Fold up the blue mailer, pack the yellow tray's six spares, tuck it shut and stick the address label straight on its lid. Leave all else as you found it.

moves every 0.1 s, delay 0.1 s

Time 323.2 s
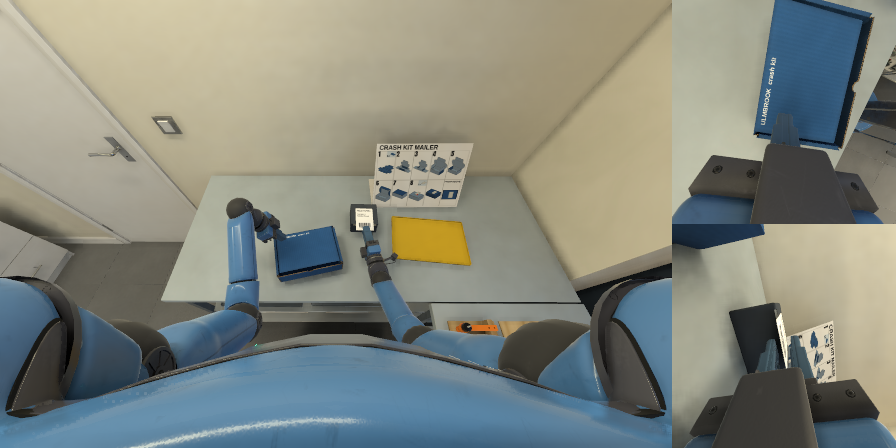C558 R532710371482500598500400500020e551655256 L450696351537593508522500402000e442653268 E500558

R500500501
hold
hold
hold
hold
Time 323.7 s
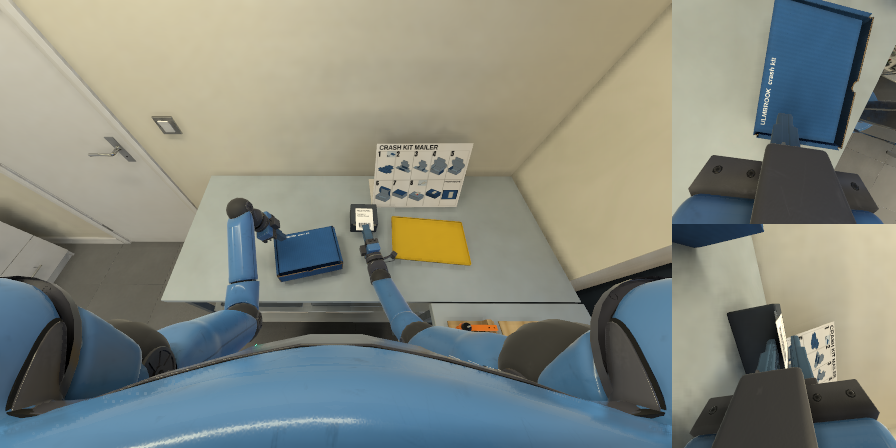C558 R532710372482500598500400500020e551655257 L450696351537593508522500402000e442653268 E500558

R500500500500500500480
hold
hold
hold
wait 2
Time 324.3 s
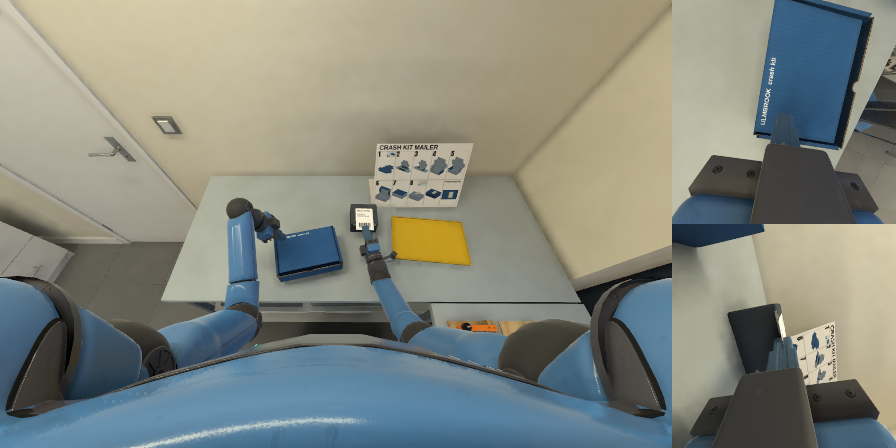C558 R532710372482500598500400500000e551655257 L450696351537593508522500402000e442653268 E500558

hold
hold
R500498499
R500495498
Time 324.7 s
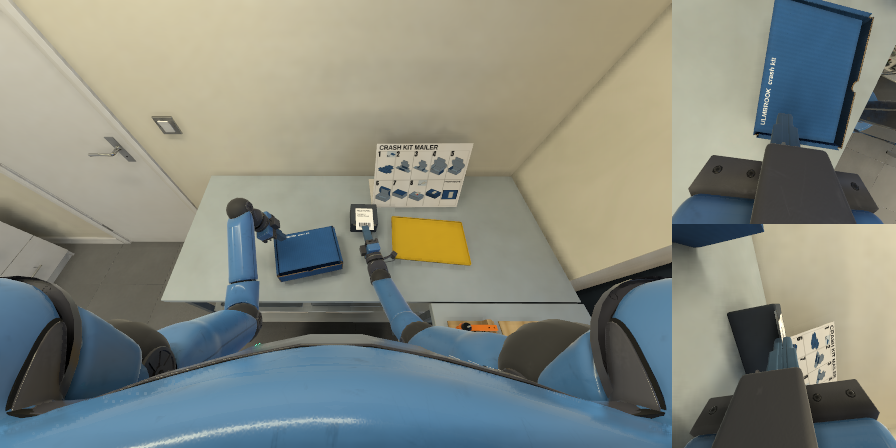C558 R532710372482500598500400500000e551655257 L450696351537593508522500402000e442653268 E500558

R500493496
R501491493
R501490494
R500490495
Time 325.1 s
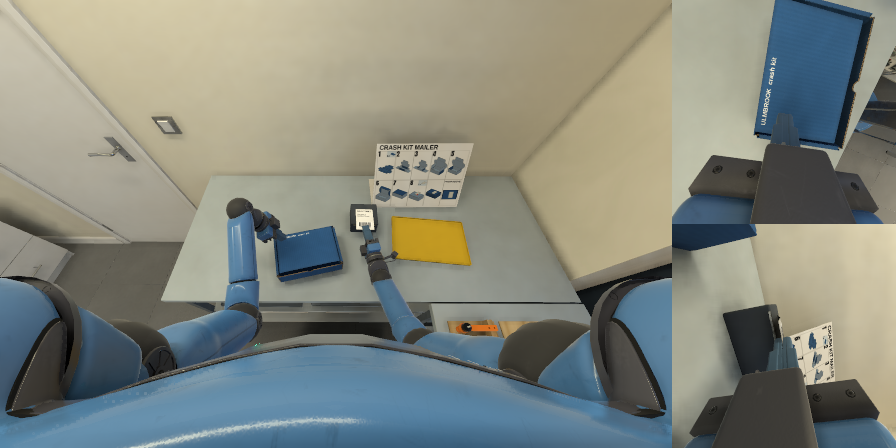C558 R532707370482500598500400500000e552656251 L450696351537593508522500402000e442653268 E500558

R500492496
R500495498
R500498499
hold
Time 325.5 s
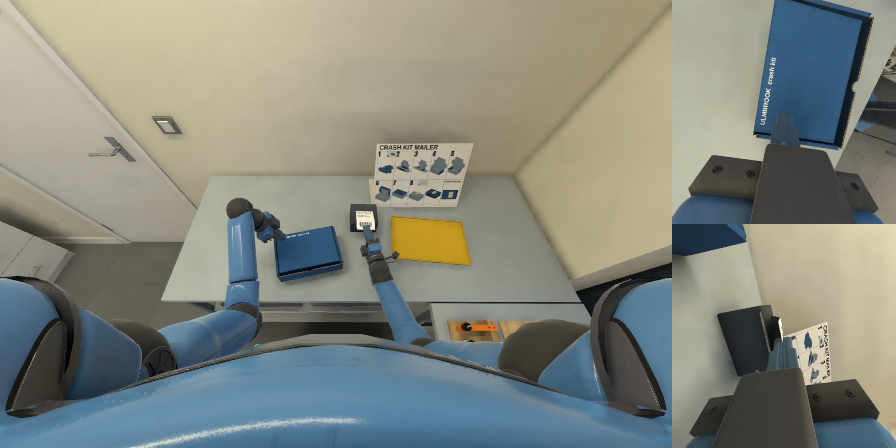C558 R532704369482500598500400500000e553656248 L450696351537593508522500402000e442653268 E500558

hold
hold
hold
R500497499
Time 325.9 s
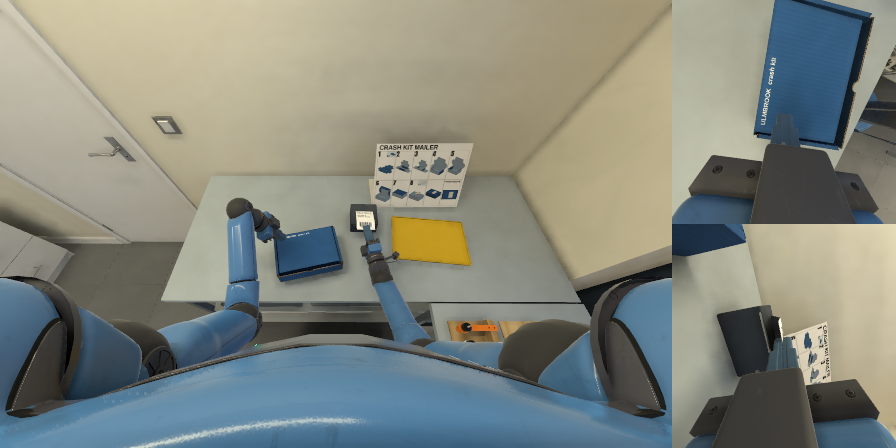C558 R532704369482500598500400500000e553656248 L450696351537593508522500402000e442653268 E500558

R500493498
R500488497
R500483496
R497482493
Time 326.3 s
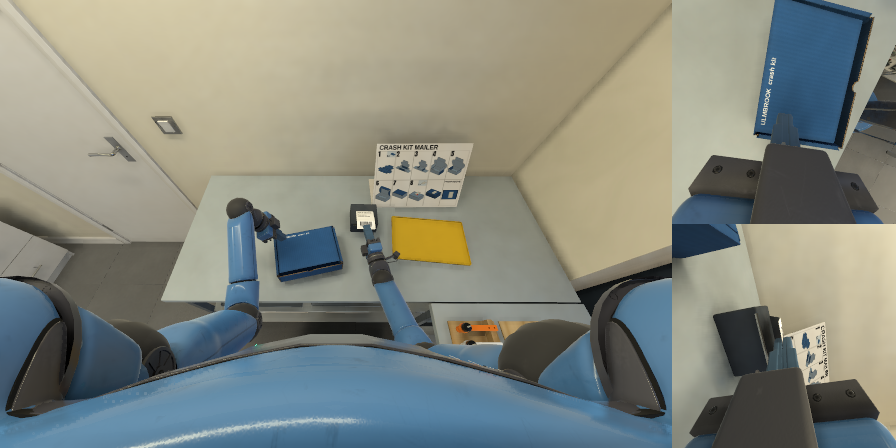C558 R532700368482500598500400500000e554656243 L450696351537593508522500402000e442653268 E500558

R493483492500499500500
R488486491500498500500
R485489491501498500500
R484491491501497500500
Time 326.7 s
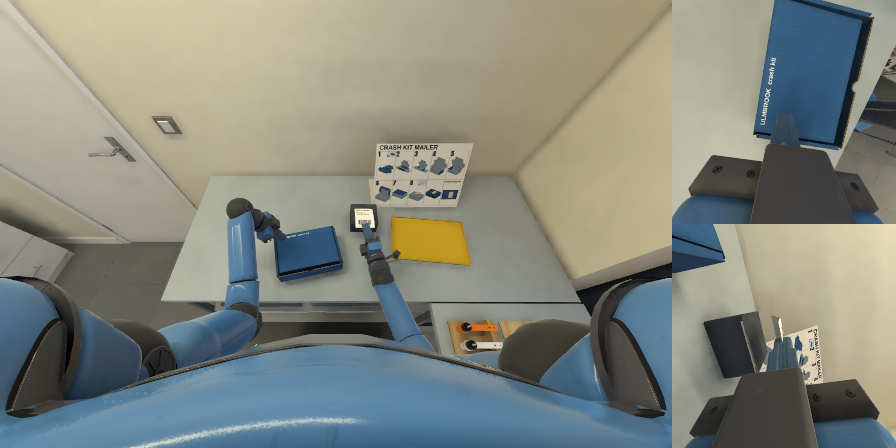C558 R528693364481500598500400500000e555656237 L450696351537593508522500402000e441653269 E500558

R484492492500497500500
R487495494500498500500
R492497496
R496498498500499500500
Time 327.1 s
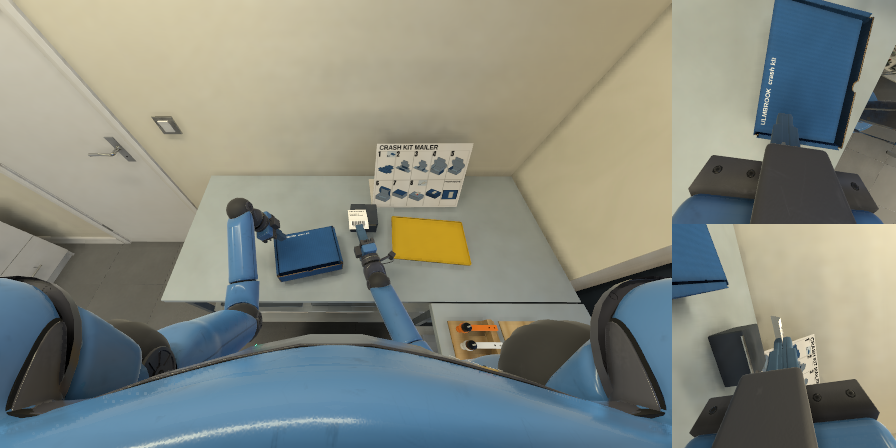C558 R522691361477500597500400500000e556656235 L450696351537593508522500402000e442653268 E500558

hold
hold
hold
R497500498
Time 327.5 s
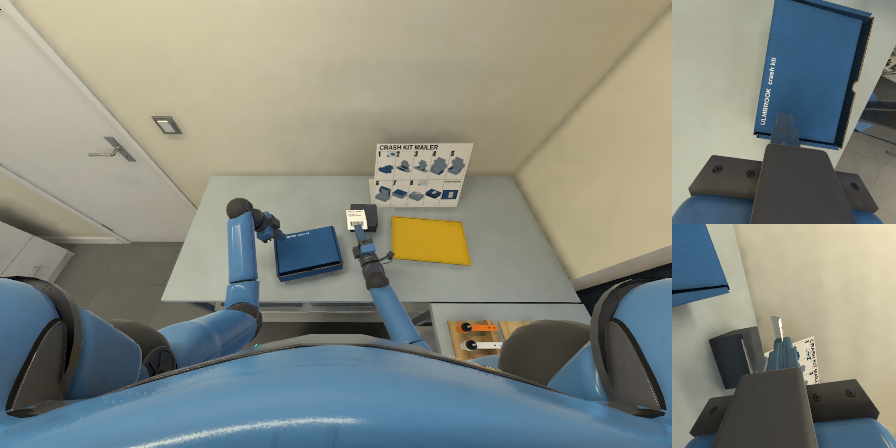C558 R522690361477500597500400500000e556656235 L450696351537593508522500402000e442653268 E500558

R494501496500499500500
R488502493500498500500
R482502490499497500500
R477503487499497500500
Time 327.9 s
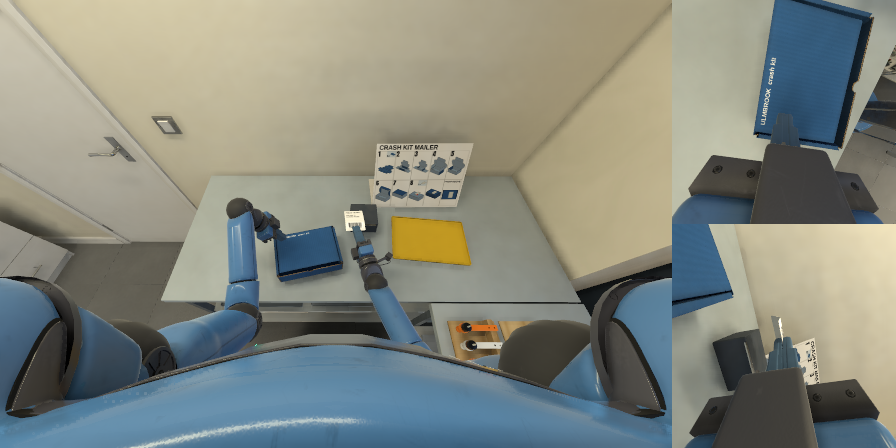C558 R518691359475500597500400500000e557656234 L450696351537593508522500402000e442653268 E500558

R474505486499496500500
R473506485499496500500
R472505485500496500500
R472504484500496500500
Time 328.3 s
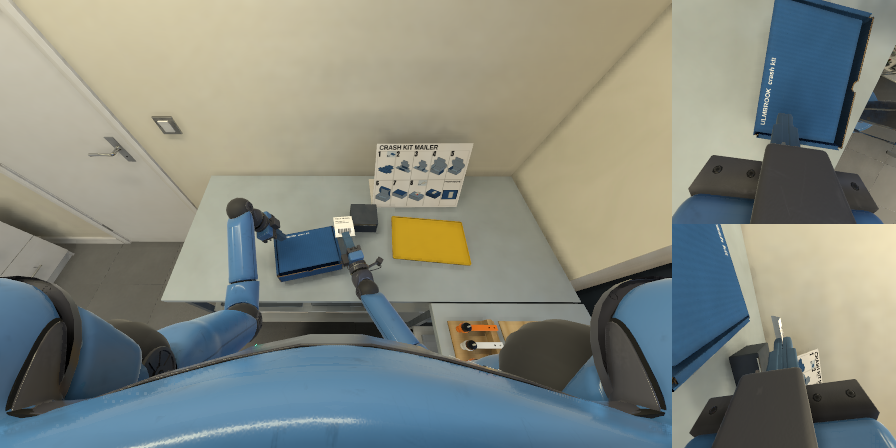C558 R506693353470501595500400502000e558656234 L450696351537593508522500402000e442653268 E500558

R472504484499496500500
R472504484499496500500
R473504485499496500500
R473505487499496499500
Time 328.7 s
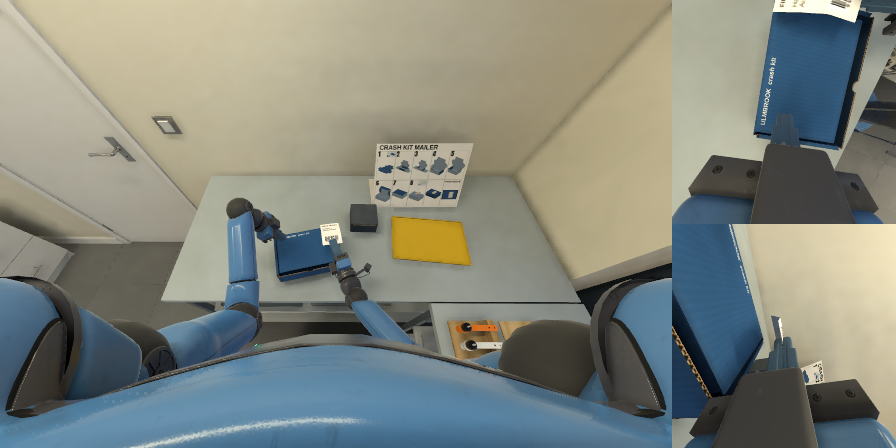C558 R494695346465502593500400503000e558656236 L450696351537593508522500402000e442653268 E500558

R472506488499497499500
R471506489498498500500
R471504491498498500500
R474503492
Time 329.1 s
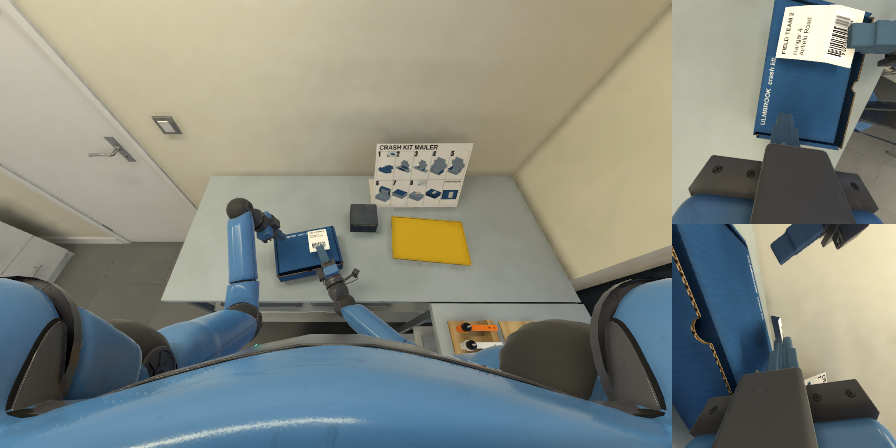C558 R481698341461505592499400505000e555656240 L450696351537593508522500402000e441653268 E500558

R478503493499498500500
R485502495
R492502497499499500500
R497501498
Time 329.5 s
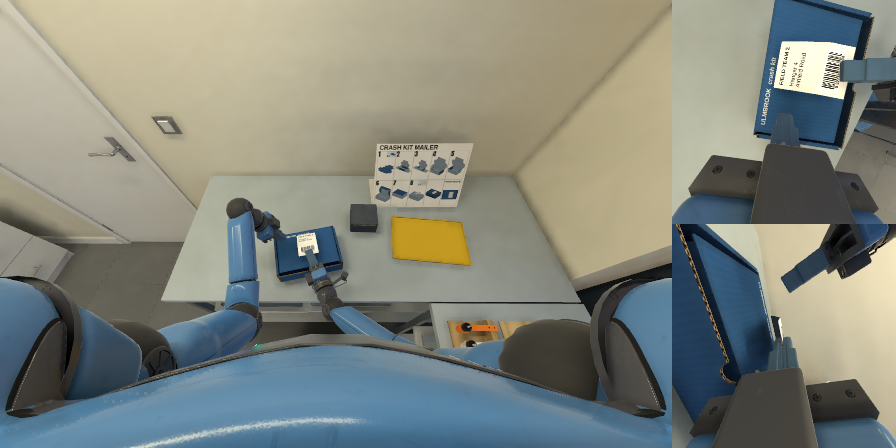C558 R473699338459506591499400506000e553656243 L450696351537593508522500402000e442653268 E500558

hold
hold
hold
hold
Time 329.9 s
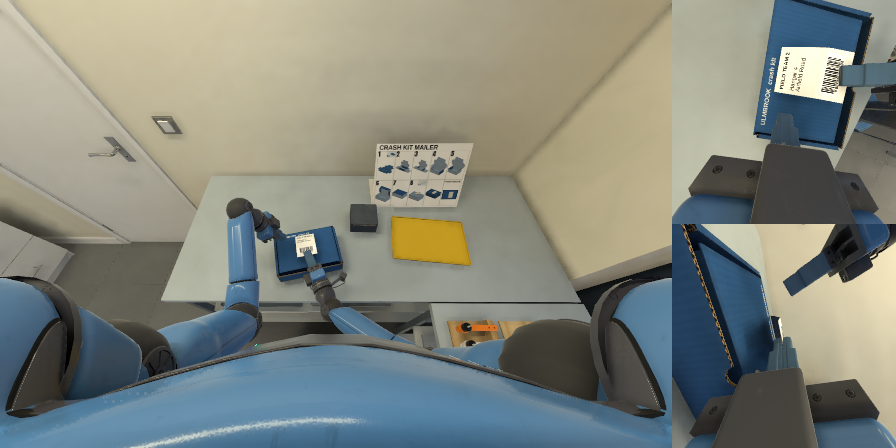C558 R473699338459506591499400506000e552656243 L450696351537593508522500402000e441653268 E500558

hold
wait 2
R500501500 L502500500500500502500
R501503500 L504501501499500503500
R501505501499500499500 L508502502499500505500
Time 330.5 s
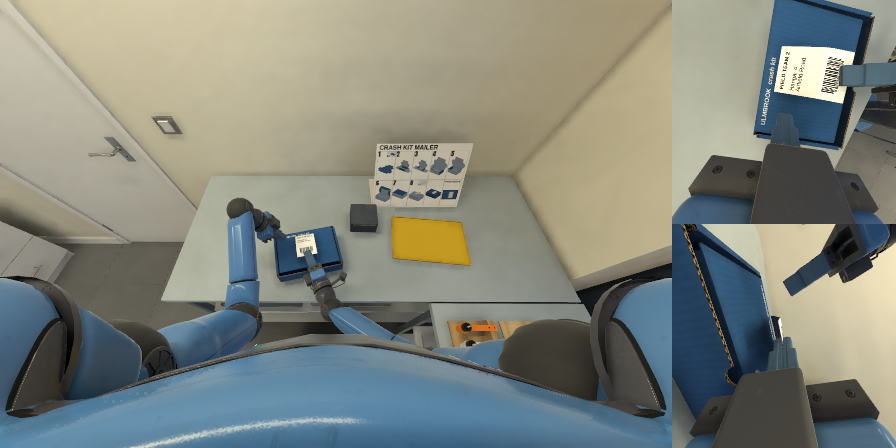C558 R473700338459506591499400506000e552656243 L450696351535593508522500402000e442653269 E500558

R501507501498500499500 L510502503499500508500
R501508499497500499500 L511502504499500509500
R501507498495500499500 L512502505498500509500
R501506498494500499500 L512503504498500510500
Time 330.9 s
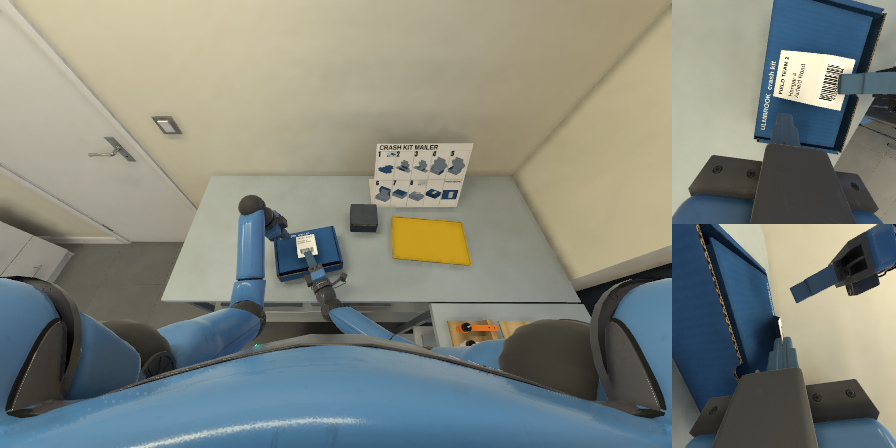C558 R473703338459510591498401510000e552656243 L454697353524597506522501402000e445652271 E500558

R501506498495500499500 L511503504499500510500
R501505498496500499500 L511503504499500509500
R500503499497500499500 L512503504498500509500
L514504504498501509500
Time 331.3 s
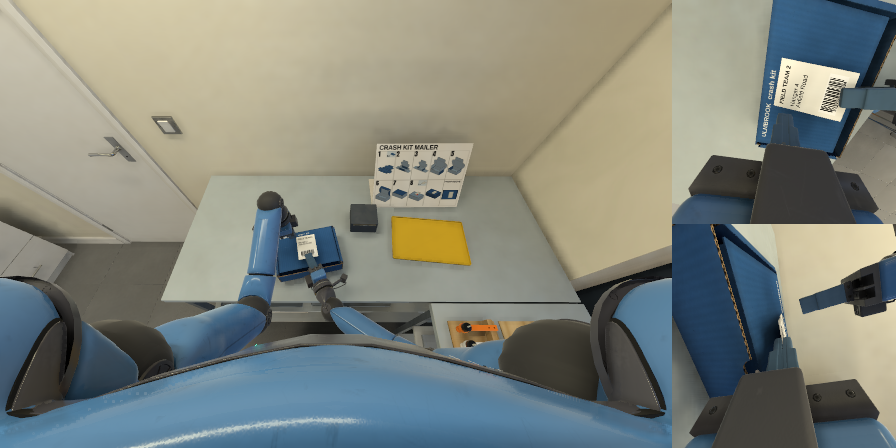C558 R473705337459517590496402517000e553656242 L460699355509599504521502402000e449651274 E500558

R500501500 L516506504499501508500
L517508503499500505500
L516508503
L511507502
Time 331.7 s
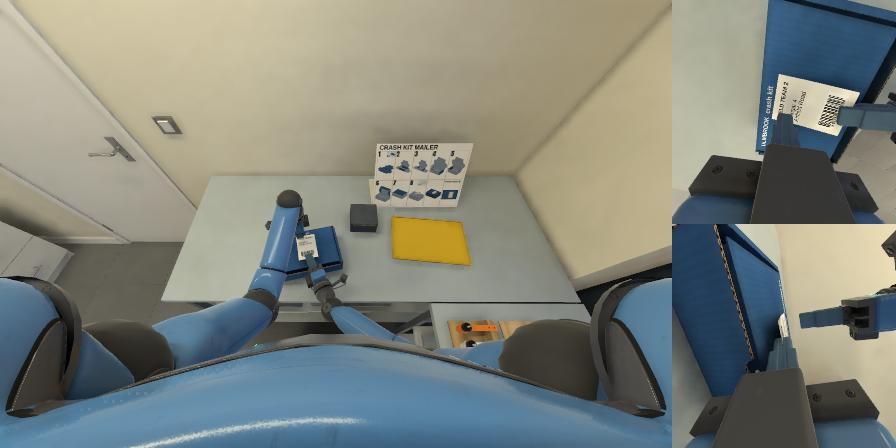C558 R473706337459518590496402518000e553656242 L467702356500600502521502402000e452649277 E500558

L507505501
hold
hold
hold
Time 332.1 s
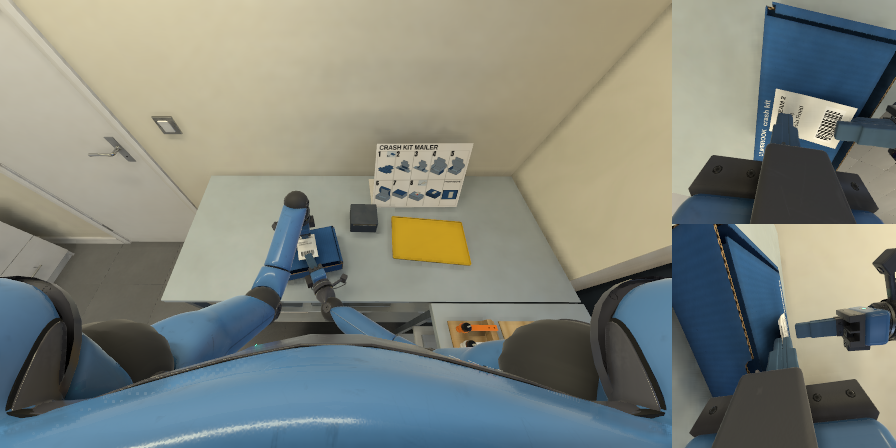C558 R473706337459518590496402518000e553656242 L469704357500600502521502402000e453649278 E500558

L501504500
L501507499
L500508499
L500508499
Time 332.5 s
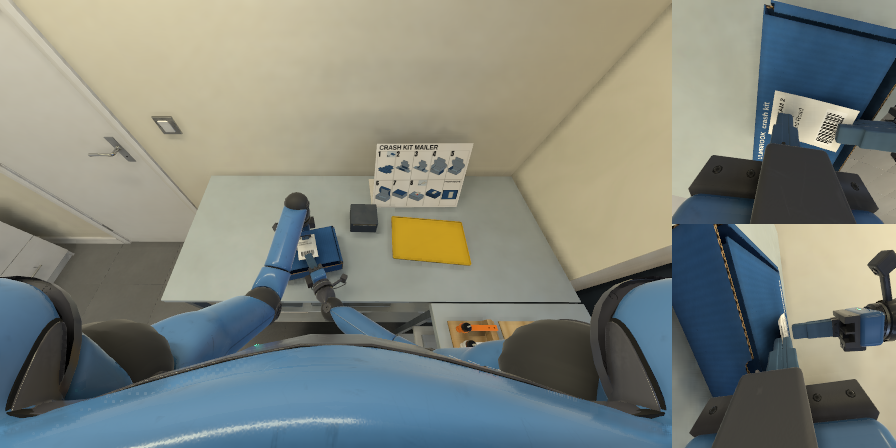C558 R473706337459518590496402518000e553656242 L470706357500600502521502402000e453649277 E500558

L500506500
L500505500
L501504501
L501505501
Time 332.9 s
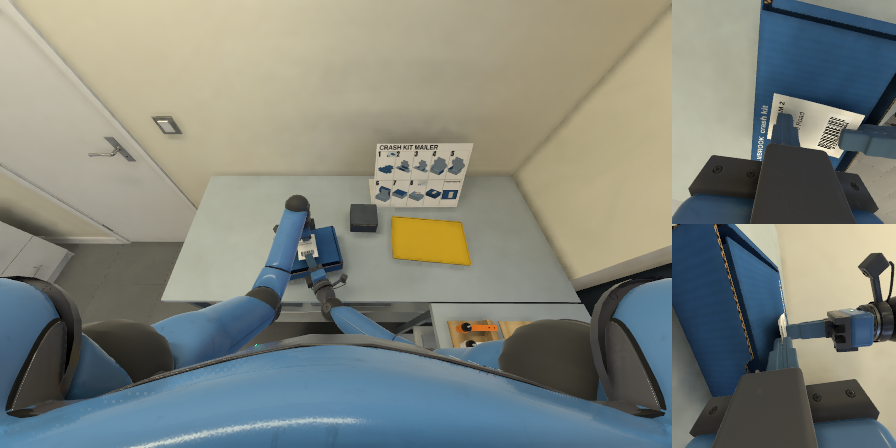C558 R473706337459518590496402518000e553656242 L470709357500600502521502402000e453649278 E500558

L500504500
L499504499
hold
hold
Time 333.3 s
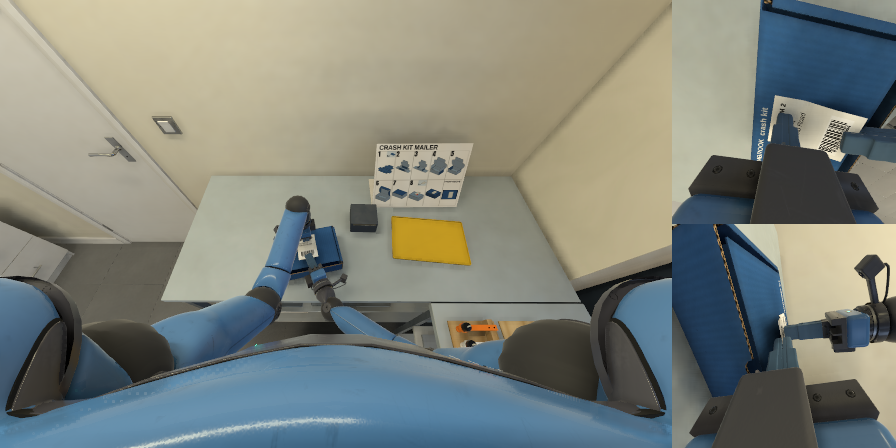C558 R473706338459518590496402518000e553656243 L470709357500600502521502402000e453649278 E500558

R500500500500500500514
R500500500500500500508
hold
hold
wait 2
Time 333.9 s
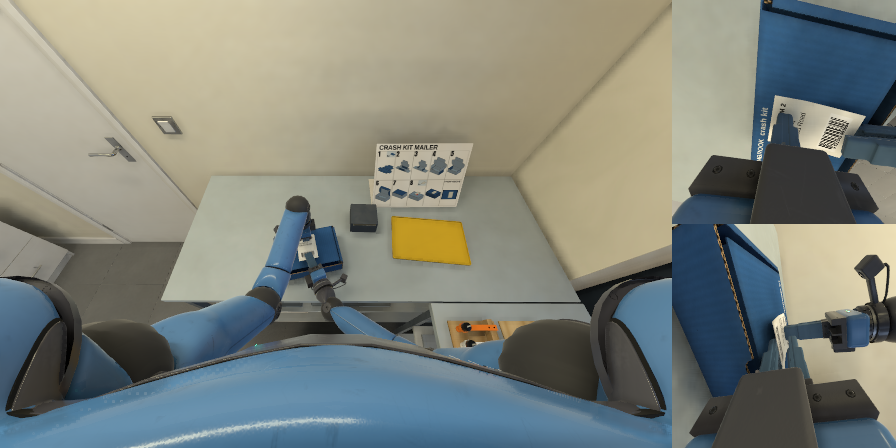C558 R473706338459518590496402518007e553656243 L470709357500600502521502402000e453649278 E500558

hold
hold
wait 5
R500500501
hold
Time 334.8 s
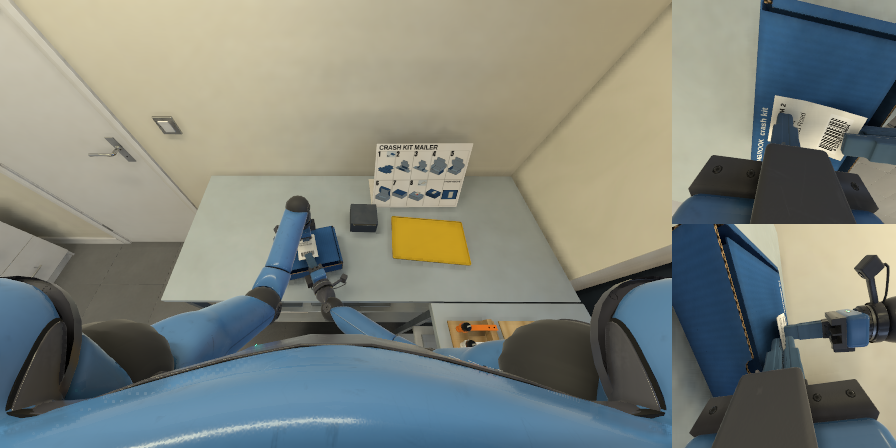C558 R473706338459518590496402518007e553656243 L470709357500600502521502402000e453649278 E500558

hold
hold
R501500499
R502499496
R503499493
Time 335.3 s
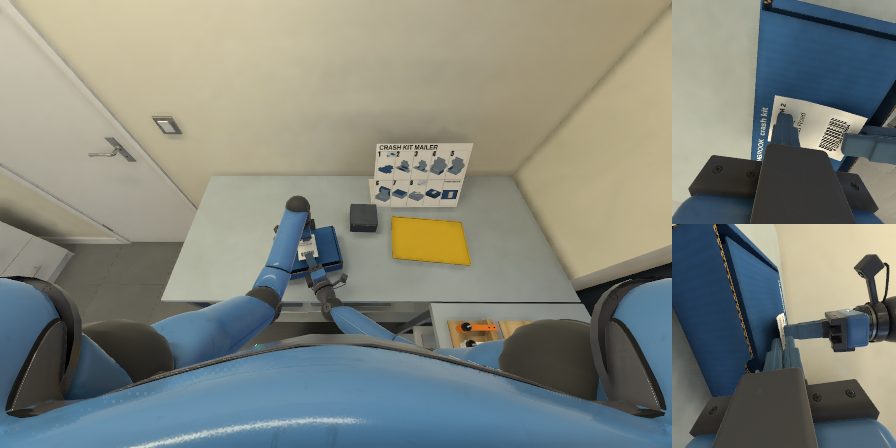C558 R474705337459518590496402518007e554656242 L470709357500600502521502402000e453649278 E500558

R503498491
R503498491
R504498491
R504498493
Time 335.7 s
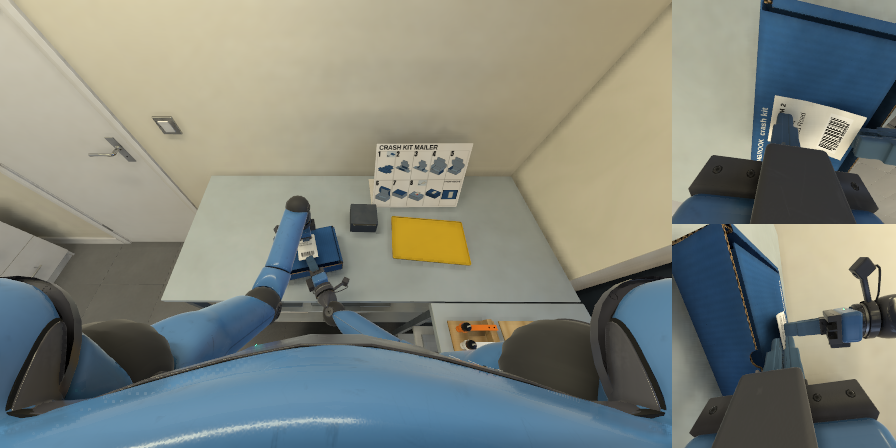C558 R475705333459518590496402518007e557656240 L470709357500600502521502402000e453649278 E500558

R503498495
R506497498
R511496500
R519493503
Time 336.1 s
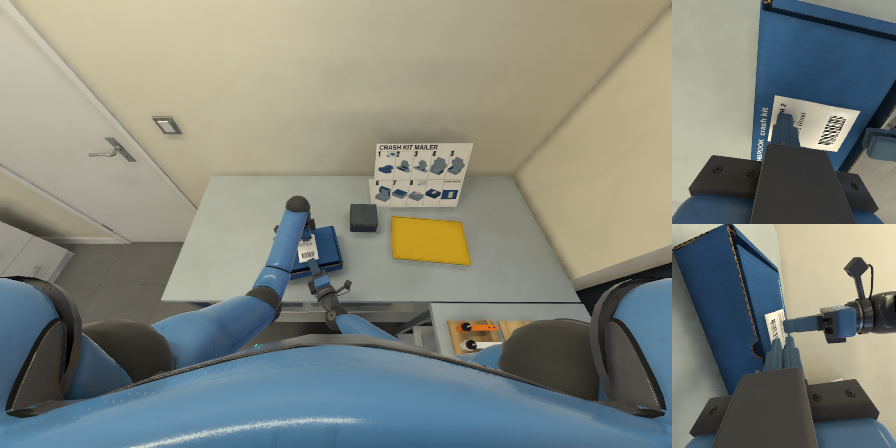C558 R478703331459518590496402518007e560656237 L470709357500600502521502402000e453649278 E500558

R528491504500500500540
R533489504501501500540
R535489503502503500540
R535490501502504500540
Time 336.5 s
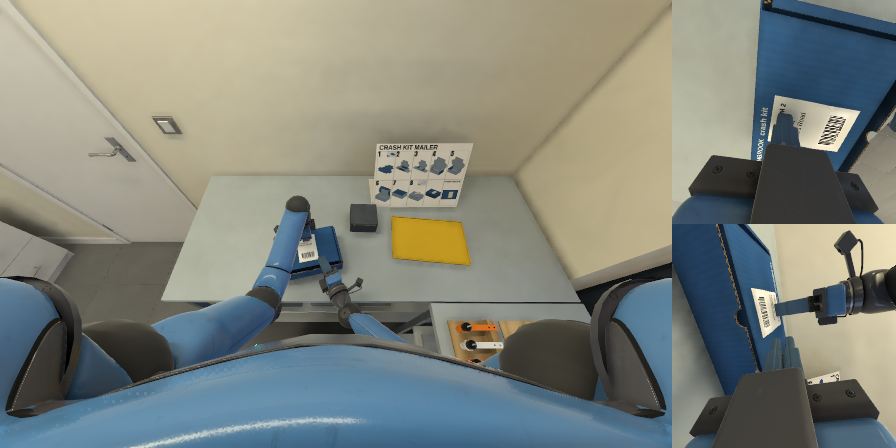C558 R490699332460517590496402517016e567654229 L470709357500600502521502402000e453649278 E500558

R536491499503505500527
R536490498504505500500
R536490498504505500500
R536491499503506500500
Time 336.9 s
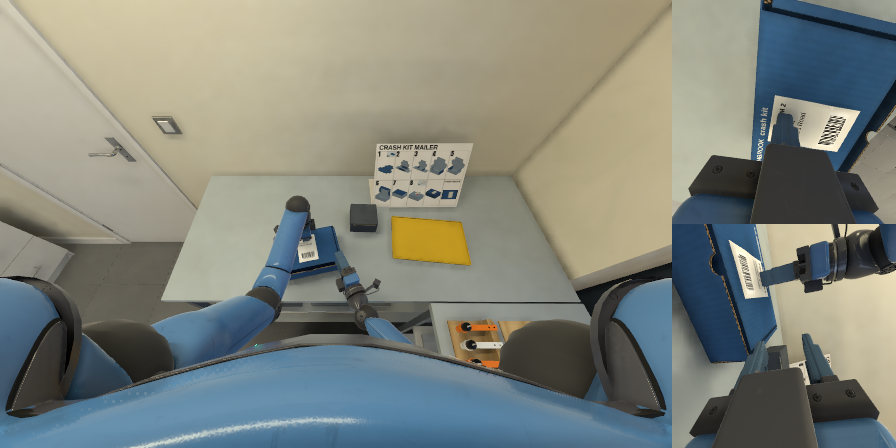C558 R507695331466513593497401513051e571652219 L470709357500600502521502402000e453649278 E500558

R536491500503506500500
R534491500504505500500
R531492499504505500500
R523494499
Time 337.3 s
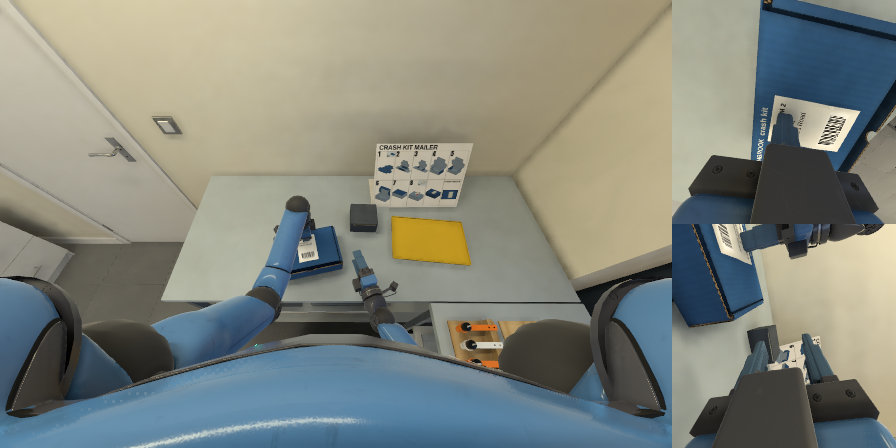C558 R522691331474509596498400508051e569649210 L470709357500600502521502402000e453649278 E500558

R514497499501502500500
R507498501
R502499501
hold
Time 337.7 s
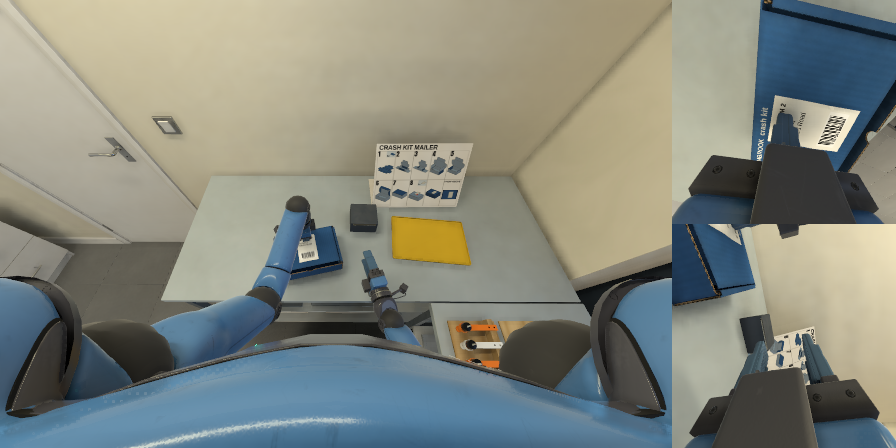C558 R528689330476507597498400507051e567648207 L470709357500600502521502402000e453649278 E500558

hold
L499499499
L500494497
L502491491
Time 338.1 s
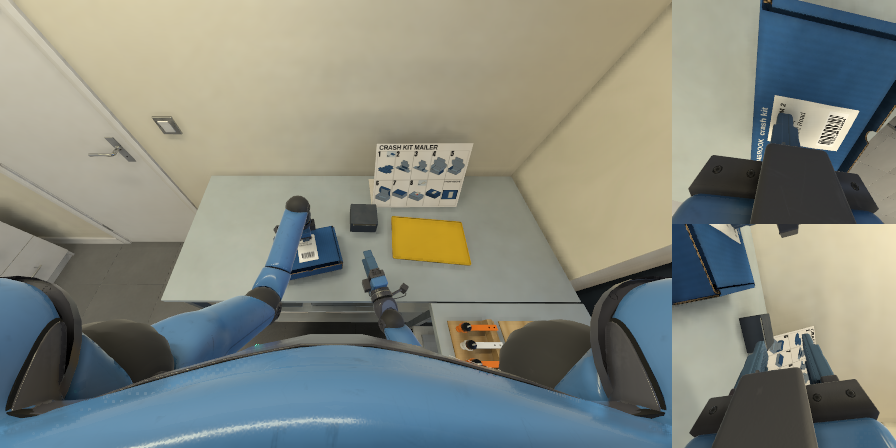C558 R528690330477507597498400507051e567648207 L470709357500600502521502402000e453649277 E500558

L504492483
L505498479
L505503481
L503506488
